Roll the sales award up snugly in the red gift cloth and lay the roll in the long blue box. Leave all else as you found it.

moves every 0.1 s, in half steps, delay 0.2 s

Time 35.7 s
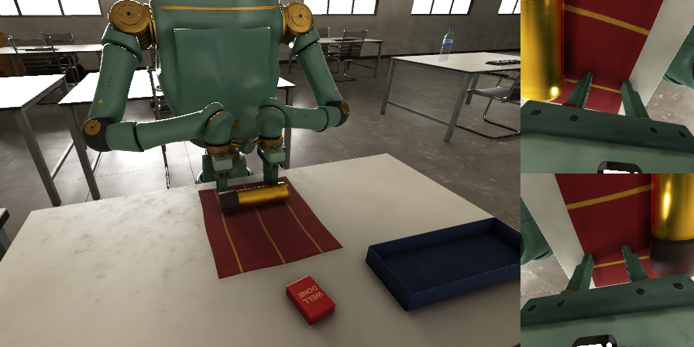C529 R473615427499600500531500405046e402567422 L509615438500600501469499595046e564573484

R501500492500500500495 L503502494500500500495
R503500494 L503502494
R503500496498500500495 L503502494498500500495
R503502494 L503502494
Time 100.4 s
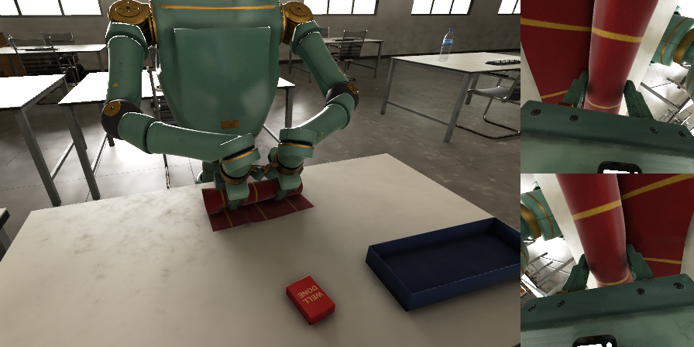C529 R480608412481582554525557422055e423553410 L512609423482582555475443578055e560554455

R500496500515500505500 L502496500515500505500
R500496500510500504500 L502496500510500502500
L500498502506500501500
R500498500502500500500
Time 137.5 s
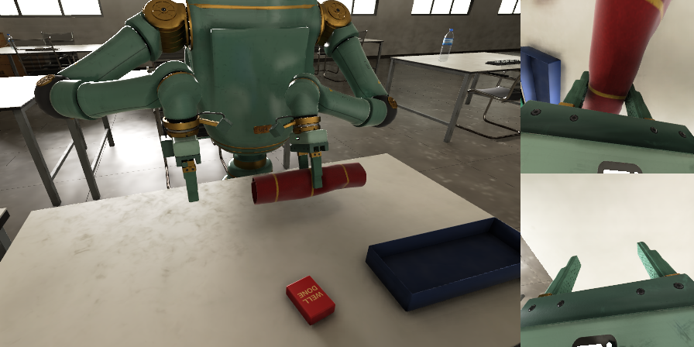C529 R463585385499600500531500405089e394539406 L533592399511593465471537588052e587562452

L537486484
L546484480
L555480477500502500500
L559480474
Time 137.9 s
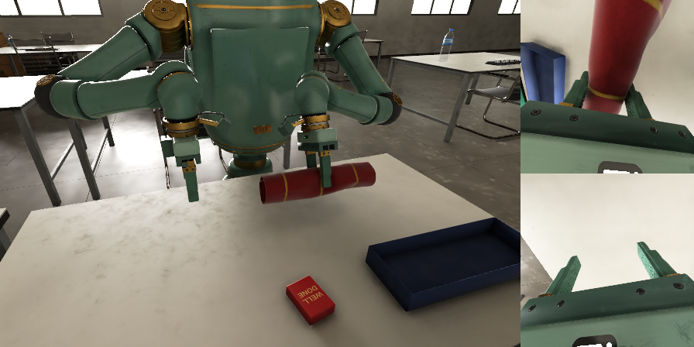C529 R463585386499600500531500405089e394539406 L539590396511593465472537588052e591560453

L558484472
L556488471498500500500
L556488471
L554490471498502500500
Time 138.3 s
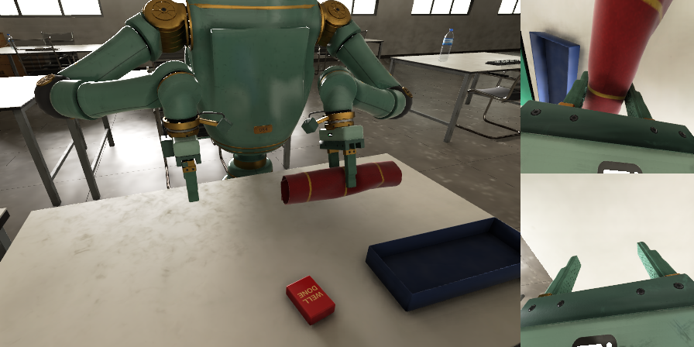C529 R463585386499600500531500405089e394539406 L551587391511593465472536589052e598556455

L552492471
L556494469
L558494468500500500500
L563496466
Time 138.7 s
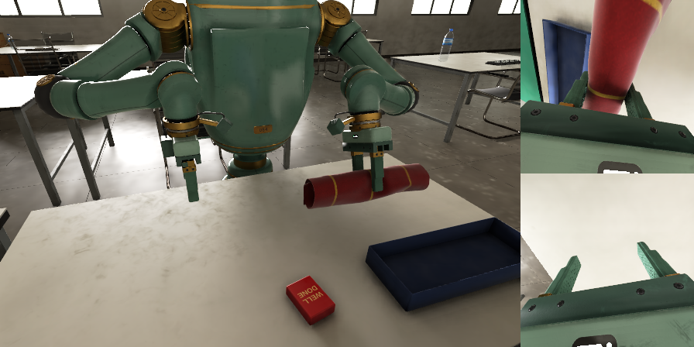C529 R463585386499600500531500405089e394539406 L563585384511593464473537589052e603553457

L565496465
L566498461
L565498457
L563498456500500500500
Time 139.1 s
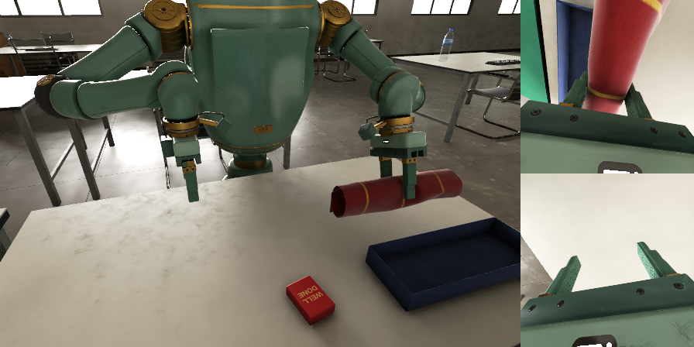C529 R463585385499600500531500405089e394539406 L577585376511593465474537589052e606550457

L561498456
L554498459
L547498462
L541496465
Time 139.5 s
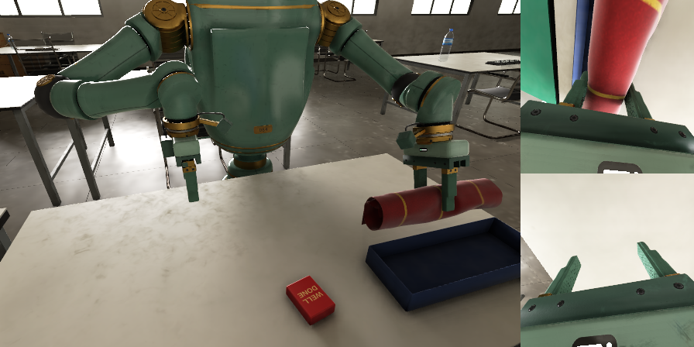C529 R463585385499600499531500405089e394539406 L591586367510593465474536589052e606547454

L532500469500498500500
L519504475
L512512480
L505528485
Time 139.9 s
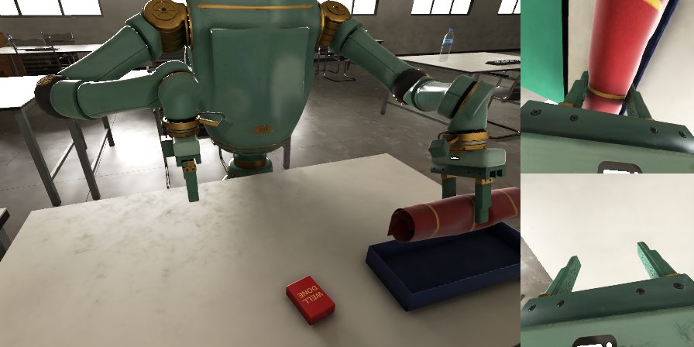C529 R463585385499600499531500405089e394539406 L600586359510593466473536589052e604544449

L502542488
L499540494
L498526498
L498512500
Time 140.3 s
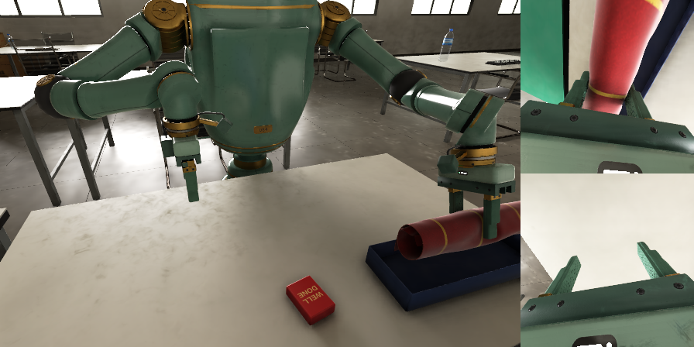C529 R463585385499600499531500405089e394539406 L602593355510593466473536589052e600544446

hold
hold
hold
hold
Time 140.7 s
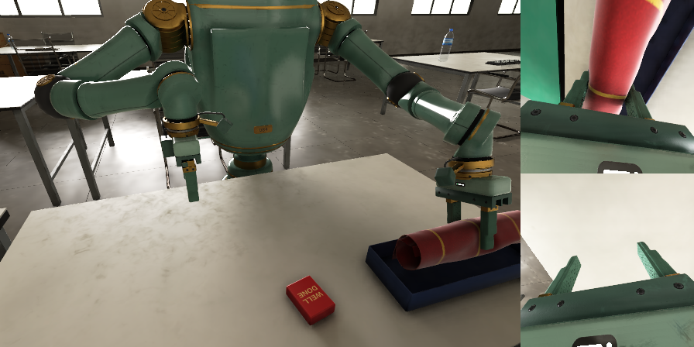C529 R463585385499600500531500405089e394539406 L602597354510593465473536589052e599545446

hold
L500494502
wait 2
L498496502
hold
L500498502
L502502500
L507508497
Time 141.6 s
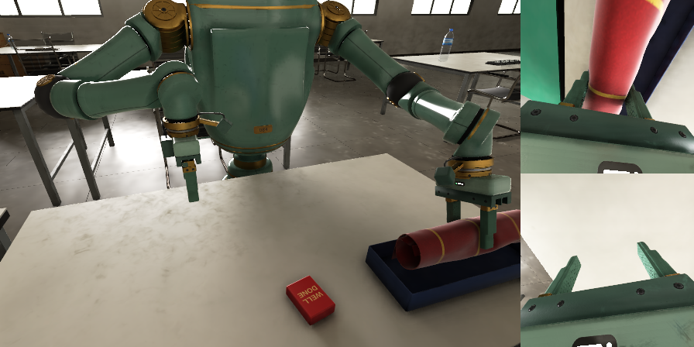C529 R463585385499600500531500405089e394539406 L602597354510593465473536589052e599545446

L507514495
L505518495
L503518496500500500500
L500518498
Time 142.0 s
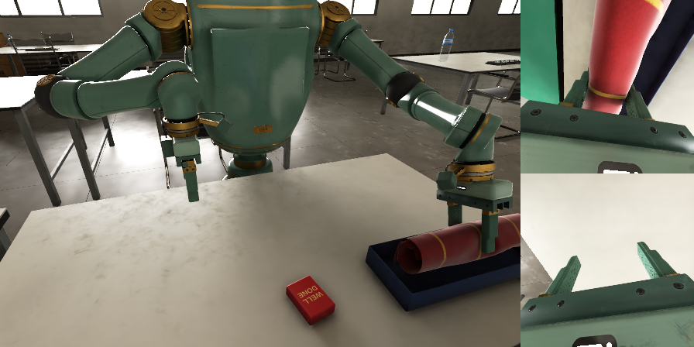C529 R463585385499600500531500405089e394539406 L603599353510593466473536589052e598546445

L500514502502500500500
L499512506504500501500
L498508510504500501500
L494504513504500501500
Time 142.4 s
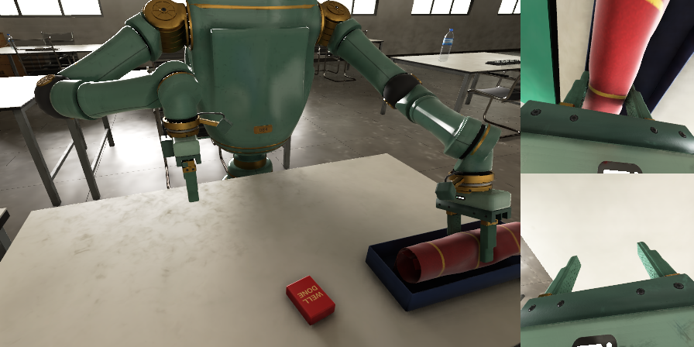C529 R463585385499600500531500405089e394539406 L604604353510594466473535590052e596546444

L493502517504500501500
L495502519504500501500
L495502519504500503500
L495504517504500503500
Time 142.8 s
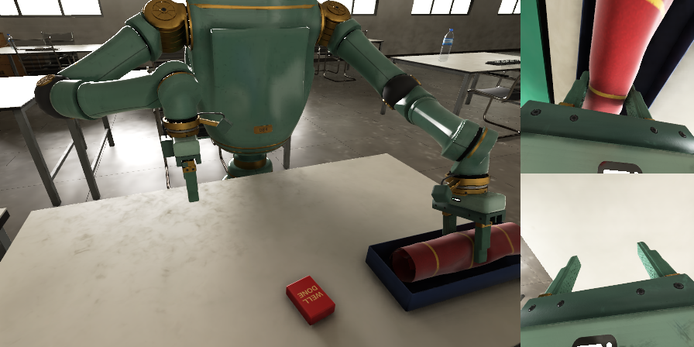C529 R463585385499600500531500405089e394539406 L603606355510595469473532591052e596547445

L496506513504500501500
L496506511504500501500
L497506508506500503500
L499506506
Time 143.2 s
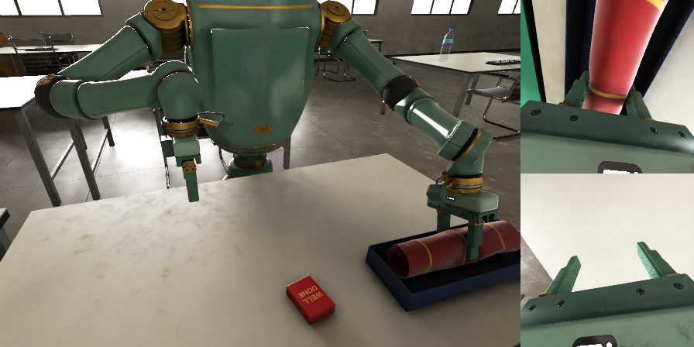C529 R463585385499600500531500405089e394539406 L602607359509596472472529592052e597548447

L497506504504500501500
L497506504504500501500
L498504502504500501500
L500504500
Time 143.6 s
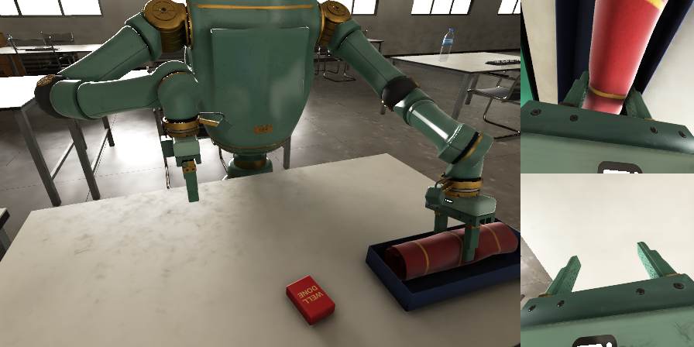C529 R463585385499600500531500405089e394539406 L601609360507597476472525593052e596548446

hold
hold
hold
hold
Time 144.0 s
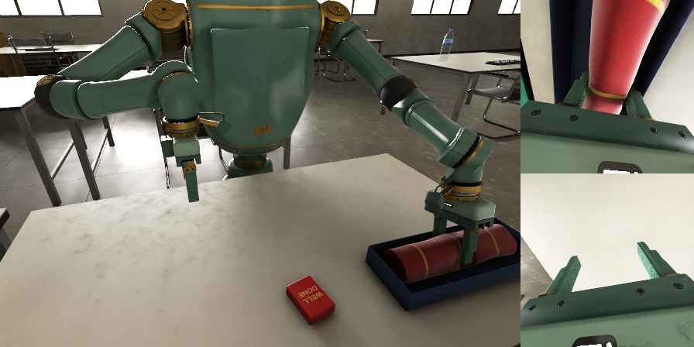C529 R463585385499600500531500405089e394539406 L601611360507597478472523593052e595548445

L500498500504500503500
L500500498508500503500
L501500494510500502500
L501500496510500502500
L503500496510500504500
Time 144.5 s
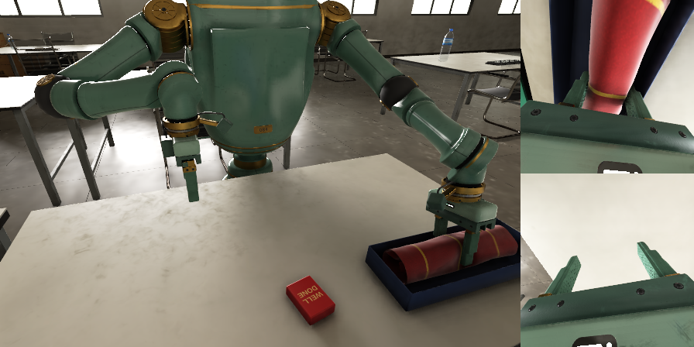C529 R463585386499600500531500405089e394539406 L601611360506598480472520594052e593547442

L503500496508500503500
L500500498506500501500
hold
hold
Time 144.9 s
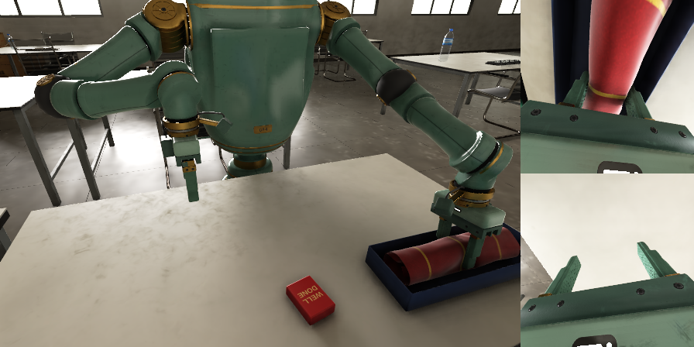C529 R463585386499600499531500405089e394539406 L602611359503599488471513595052e587541436

hold
L500498500
L500498502500500500514
hold
hold
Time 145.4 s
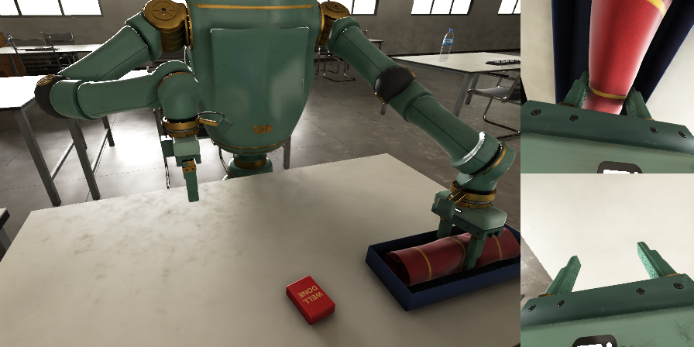C529 R463585386499600500531500405089e394540406 L602611358504599489471512595052e586540434

L500496500500500500495
hold
L500498502500500500496
L500498502
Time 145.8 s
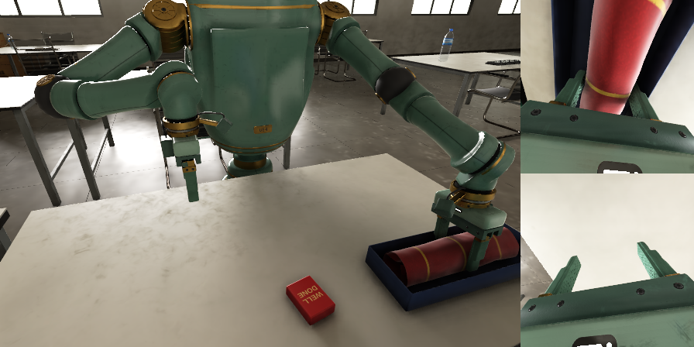C529 R463585386499600500531500405089e394540406 L602611359504599489471512595062e586540435

L500500500
L500500500498500500505
hold
L500498502500500500500
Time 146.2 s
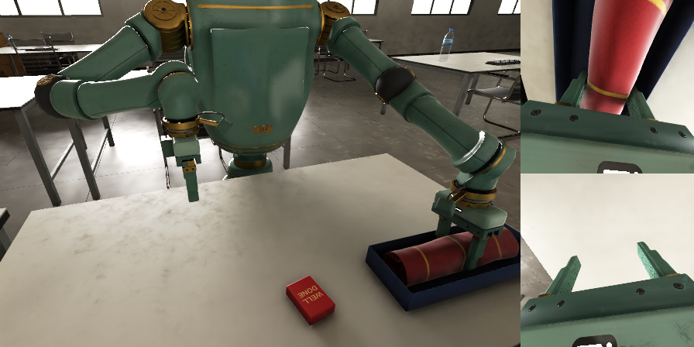C529 R463585386499600500531500405089e394539406 L602611359503599489471512595058e586540434

L500498500
L500500500500500500505
hold
L500498502500500500504
